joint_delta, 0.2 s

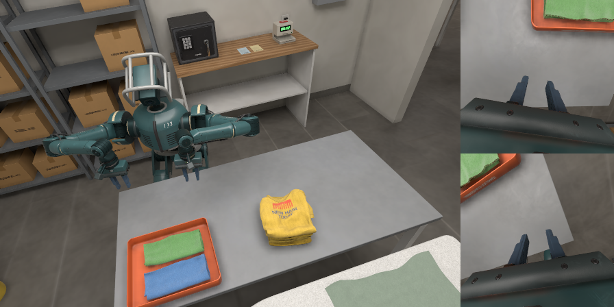R joints 112 38 -88 108 -71 94 -111, 410 -115 979, 9 7 -99, 6 -100 -6, 36. L joints 116 51 -90 115 -70 98 69, 393 192 982, 9 -2 -100, 7 -100 3, 36. Torso joints 255. Base. Camera 1164 435 1818, -73 -6 -68, 0 100 -9

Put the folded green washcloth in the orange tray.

R501499500499504503501500 L503500499501504500502500 B500500500
